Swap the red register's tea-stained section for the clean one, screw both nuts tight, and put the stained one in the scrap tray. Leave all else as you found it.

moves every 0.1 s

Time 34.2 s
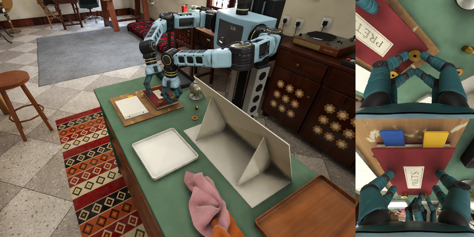C539 R467639495520592465586500550080t519452631i519548631m481548631r481452631e479576586 L487641471499600500597501477019t519518631i519482631m481494626r481506626e556573440

L512501501500433499500
L513501503500424500500t500490497i500514495m500501500r500498500
L512501506500420500500t500488496i500517494m500505498r500495498
L510501508501419500500t500487494i500520491m500508496r500492496
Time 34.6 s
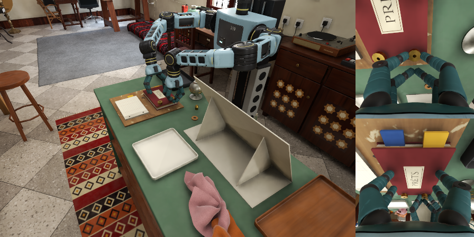C539 R467639495520592465586500550080t519452631i519548631m481548631r481452631e479576586 L491641472500600500586501551019t518517631i519482631m481493627r481507627e558572438

L508501510501419500500t500486494i500523490m500510495r500490495e500496500
L506501512501419500500t500484493i500525488m500512494r500489494e499495501
L503500513500419500500i499526487m500512493r500488493e497494503
L500500513501419500500e493494506
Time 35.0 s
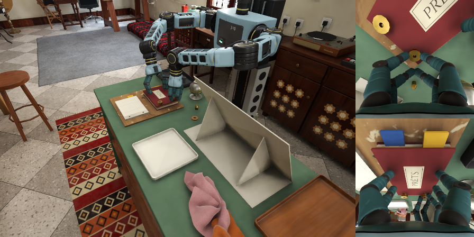C539 R467639495520592465586500550080t519452631i519548631m481548631r481452631e479576586 L493641475500600500514500599018t518517630i519483631m481494626r481506626e558571438

Rt500501500 L497500513501419500500t501484493i499526488
L495500512501419500500
L493500510500419500500
Ri500500501 L491500508500419500500
